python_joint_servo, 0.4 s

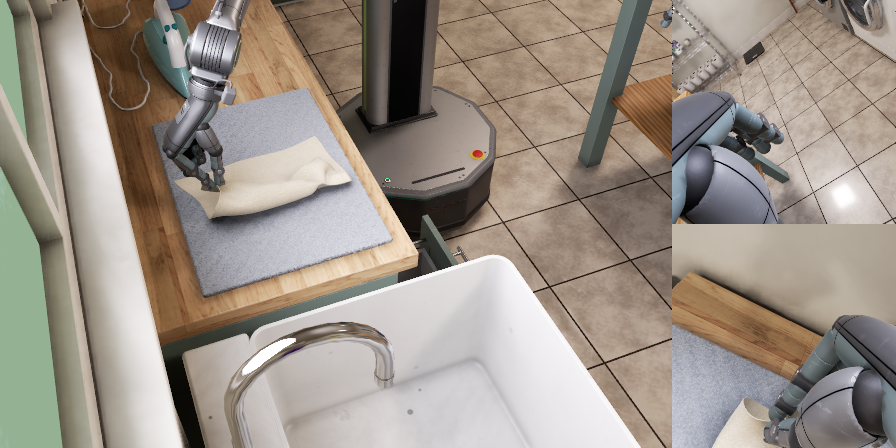R joints 47 46 29 18 -69 72, 729 -757 960, 21 24 -95, 0 -97 -24, 0, tips 18 43 149, 20 60 149, 8 53 75, -12 51 66, -26 50 61. L joints 32 13 97 9 -91 10, 729 265 1006, 0 0 -100, -100 0 0, 114, tips 18 13 147, 25 -124 148, 5 -124 149, -15 -125 145, -33 -123 122. Torso joints 869. Camera 1721 -848 1879, -64 21 -73, 34 94 -3
right.servo_j([0.816, 0.806, 0.506, 0.314, -1.196, 1.255])
right.gripper.move(0.000)
right.move_thumb(0.018, 0.043, 0.149)
right.move_index(0.020, 0.060, 0.149)
right.move_middle(0.008, 0.053, 0.075)
right.move_ring(-0.012, 0.051, 0.066)
right.move_little(-0.026, 0.050, 0.061)
left.servo_j([0.563, 0.227, 1.690, 0.164, -1.584, 0.178])
left.gripper.move(0.114)
left.move_thumb(0.018, 0.013, 0.147)
left.move_index(0.025, -0.124, 0.148)
left.move_middle(0.005, -0.124, 0.149)
left.move_ring(-0.015, -0.125, 0.145)
left.move_little(-0.033, -0.123, 0.122)
torso.move(0.869)

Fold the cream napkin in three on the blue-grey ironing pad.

right.servo_j([0.725, 0.806, 0.607, 0.336, -1.128, 1.303])
right.move_thumb(0.019, 0.059, 0.144)
right.move_index(0.022, 0.049, 0.145)
right.move_little(-0.025, 0.049, 0.061)
left.servo_j([0.563, 0.226, 1.691, 0.164, -1.585, 0.178])
